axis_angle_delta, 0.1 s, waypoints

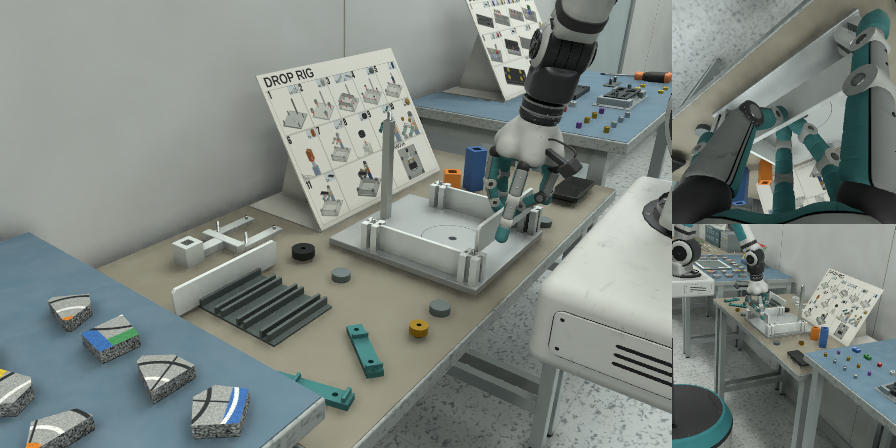R 352 -201 100, 18 1 -98, 98 1 18, 2, tips 0 -7 145, 97 -32 142, 6 9 148, -6 8 148, -89 -29 145. Base. Camera 36 642 471, 56 -71 -42, -79 -62 0

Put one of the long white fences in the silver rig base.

position: 0.1 0.0 -0.2; rotation: -0.23 0.82 -0.53 0.5; gripper: 1.3; thumb: 0.0 2.4 -1.9; index: 0.2 -0.1 -0.2; middle: -1.2 -1.9 -1.4; ring: 1.2 -2.0 -1.5; little: 0.0 0.0 0.0
base: 0.0 0.0 0.0
